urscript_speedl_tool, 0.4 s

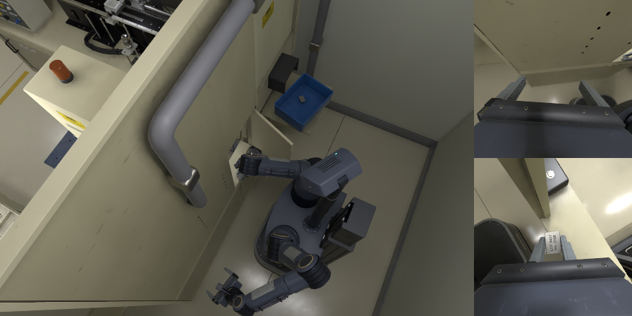R -108 1866 679, -39 89 -24, -58 -3 81, 29. L -189 1551 75, -54 72 43, 63 1 78, 110. Camera 1919, -6 92 39, 100 7 0

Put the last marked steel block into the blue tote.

speedl(in_tool([0.003, -0.068, -0.067, -0.37, -0.09, 0.61]), a=5) # right
rq_move(255) # right
speedl(in_tool([0.000, 0.000, 0.000, 0.00, 0.00, 0.00]), a=5) # left
rq_move(0) # left
